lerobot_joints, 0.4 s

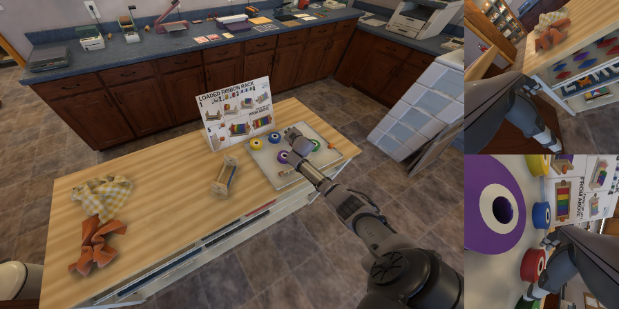R joints 6 43 66 -4 -36 0, 466 -747 33, -6 -73 -68, 100 -8 0, 89, tips 15 -5 124, 25 99 125, 5 99 125, -15 99 122, -38 96 106. L joints -35 50 127 19 -50 37, 351 400 24, 0 0 -100, -100 0 0, 96, tips 15 12 123, 26 -105 124, 5 -106 125, -16 -106 122, -40 -102 103. Torso joints 400. Base. Head -42 52. Camera 216 -50 746, 46 -41 -79, -67 -74 0
{"right_j1.pos": 6.0, "right_j2.pos": 43.3, "right_j3.pos": 65.6, "right_j4.pos": -4.4, "right_j5.pos": -36.2, "right_j6.pos": 0.5, "right_grip.pos": 93, "right_thumb_x.pos": 15.3, "right_thumb_y.pos": -5.4, "right_thumb_z.pos": 124.4, "right_index_x.pos": 25.3, "right_index_y.pos": 98.8, "right_index_z.pos": 125.5, "right_middle_x.pos": 5.0, "right_middle_y.pos": 99.4, "right_middle_z.pos": 125.2, "right_ring_x.pos": -15.5, "right_ring_y.pos": 99.5, "right_ring_z.pos": 121.7, "right_little_x.pos": -38.4, "right_little_y.pos": 96.0, "right_little_z.pos": 106.3, "left_j1.pos": -34.5, "left_j2.pos": 50.3, "left_j3.pos": 126.6, "left_j4.pos": 18.6, "left_j5.pos": -50.1, "left_j6.pos": 36.6, "left_grip.pos": 100, "left_thumb_x.pos": 15.0, "left_thumb_y.pos": 12.0, "left_thumb_z.pos": 123.1, "left_index_x.pos": 25.9, "left_index_y.pos": -105.4, "left_index_z.pos": 124.4, "left_middle_x.pos": 5.0, "left_middle_y.pos": -106.2, "left_middle_z.pos": 125.3, "left_ring_x.pos": -16.1, "left_ring_y.pos": -106.3, "left_ring_z.pos": 121.7, "left_little_x.pos": -39.7, "left_little_y.pos": -102.0, "left_little_z.pos": 103.2, "t1.pos": 399.8, "forward.pos": 0.0, "left.pos": 0.0, "turn_left.pos": 0.0, "pan.pos": -42.0, "tilt.pos": 52.1}

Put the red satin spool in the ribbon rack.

{"right_j1.pos": 6.3, "right_j2.pos": 42.6, "right_j3.pos": 64.3, "right_j4.pos": -5.4, "right_j5.pos": -35.0, "right_j6.pos": 0.8, "right_grip.pos": 93, "right_thumb_x.pos": 15.4, "right_thumb_y.pos": -5.2, "right_thumb_z.pos": 124.5, "right_index_x.pos": 25.5, "right_index_y.pos": 98.8, "right_index_z.pos": 125.4, "right_middle_x.pos": 5.0, "right_middle_y.pos": 100.1, "right_middle_z.pos": 125.3, "right_ring_x.pos": -15.9, "right_ring_y.pos": 99.7, "right_ring_z.pos": 121.8, "right_little_x.pos": -38.4, "right_little_y.pos": 97.8, "right_little_z.pos": 104.9, "left_j1.pos": -34.5, "left_j2.pos": 50.3, "left_j3.pos": 126.6, "left_j4.pos": 18.6, "left_j5.pos": -50.1, "left_j6.pos": 36.6, "left_grip.pos": 100, "left_thumb_x.pos": 15.0, "left_thumb_y.pos": 11.9, "left_thumb_z.pos": 123.1, "left_index_x.pos": 25.9, "left_index_y.pos": -105.4, "left_index_z.pos": 124.4, "left_middle_x.pos": 5.0, "left_middle_y.pos": -106.2, "left_middle_z.pos": 125.3, "left_ring_x.pos": -16.1, "left_ring_y.pos": -106.3, "left_ring_z.pos": 121.7, "left_little_x.pos": -39.7, "left_little_y.pos": -102.0, "left_little_z.pos": 103.2, "t1.pos": 399.8, "forward.pos": 0.0, "left.pos": 0.1, "turn_left.pos": 0.0, "pan.pos": -42.0, "tilt.pos": 52.1}
